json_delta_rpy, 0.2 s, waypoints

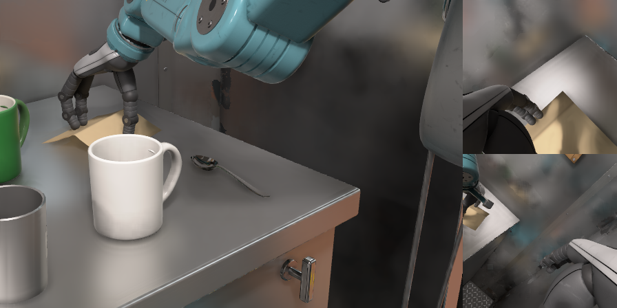R 398 -97 216, 0 0 -100, 100 0 0, 96, tips 15 -12 123, 21 106 124, 4 106 125. L 604 183 20, 0 0 -100, -95 -31 0, 70, tips 15 -6 124, 21 -92 126, 4 -92 125. Camera -209 740 400, 65 -65 -40, -70 -71 2

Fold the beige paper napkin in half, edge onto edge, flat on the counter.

{"right": {"position": {"x": -0.1, "y": 0.0, "z": 0.0}}, "left": {"position": {"x": -0.3, "y": -0.1, "z": 0.8}, "grip": 0.50, "thumb": {"thumb_x": 0.0, "thumb_y": -14.1, "thumb_z": 0.0}, "index": {"index_x": 0.0, "index_y": 11.0, "index_z": 0.0}, "middle": {"middle_x": 0.0, "middle_y": 12.0, "middle_z": 0.0}}}
